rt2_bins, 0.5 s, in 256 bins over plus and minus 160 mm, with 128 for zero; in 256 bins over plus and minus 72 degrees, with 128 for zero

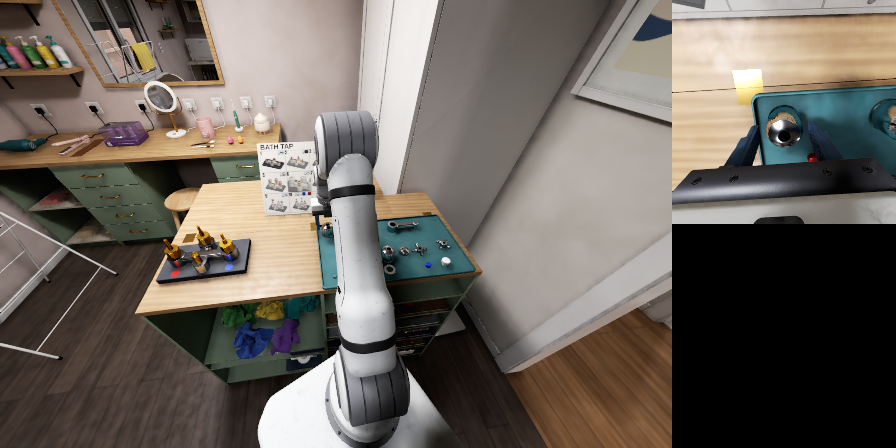R 573 -200 48, -1 0 -100, -37 -93 0, 62. Base. Head -31 43. Camera -4 107 657, 63 -38 -68, -51 -86 0

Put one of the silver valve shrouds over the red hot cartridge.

0 128 128 117 128 128 128 166 128 128 128 128 128
